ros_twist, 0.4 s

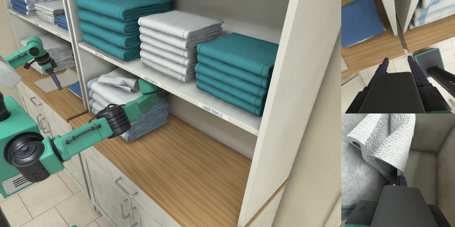R 701 80 236, 56 76 -34, 20 28 94, 3. L 397 413 184, 24 -7 -97, -26 -96 1, 55. Camera -37 -865 810, 58 60 -55, 72 -69 0

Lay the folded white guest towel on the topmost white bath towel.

right_twist: {linear: {x: -0.008, y: -0.017, z: 0.001}, angular: {x: 0.00, y: 0.00, z: 0.00}}
right_gripper: {position: 0.001}
left_twist: {linear: {x: 0.000, y: 0.000, z: 0.000}, angular: {x: 0.00, y: 0.00, z: 0.00}}
left_gripper: {position: 0.055}
